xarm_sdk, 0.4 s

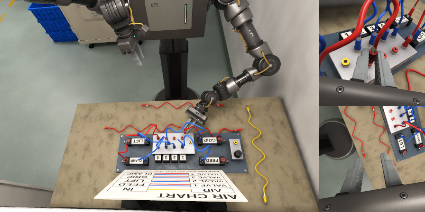R 419 -114 493, 11 21 -97, 99 -11 9, 30. L 574 75 118, 71 -58 -39, -63 -78 0, 12. Base. Camera 948 51 1048, -49 -12 -87, -5 99 -11
right.set_servo_cartesian([419.1, -114.2, 493.4, 174.6, -12.5, 84.7])
right.set_gripper_position(234)
left.set_servo_cartesian([574.1, 74.6, 118.4, 179.6, -66.8, -38.7])
left.set_gripper_position(92)
base.move(0.0, 0.0, 0.0)

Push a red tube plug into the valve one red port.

right.set_servo_cartesian([418.8, -113.6, 493.5, 174.6, -12.5, 84.7])
left.set_servo_cartesian([593.4, 62.1, 100.4, 180.4, -67.1, -39.0])
left.set_gripper_position(0)
base.move(-0.1, 0.0, 0.0)
